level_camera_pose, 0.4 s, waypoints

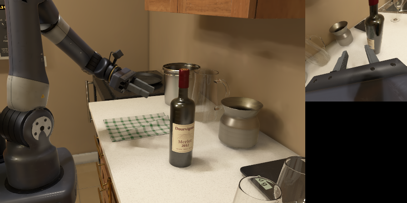R -15 282 904, 89 38 -26, -28 0 -96, 50. Camera 480, 0 33 94, 100 -1 0
R496570476589538474472500404050

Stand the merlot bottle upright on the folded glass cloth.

R499573462580538454451500413103
